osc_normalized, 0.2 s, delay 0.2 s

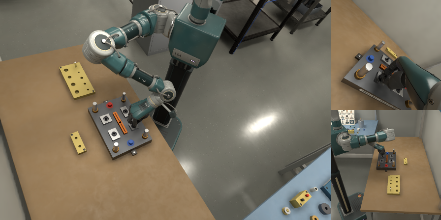R 426 -65 70, 7 -14 -99, 80 -58 14, 0, tips 15 41 124, 23 50 126, 6 53 125, -10 41 63, -21 39 57. Base. Camera 934 80 980, -58 -4 -81, -37 91 21

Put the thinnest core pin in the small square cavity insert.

[0.001, 0.000, -0.022, 0.000, 0.000, 0.000, 1.00, 0.000, 0.000, 0.000, 0.000, 0.000, 0.000, 0.000, 0.000, 0.000, 0.000, 0.000, 0.000, 0.000, 0.000, 0.000, 0.000, 0.000, 0.000]
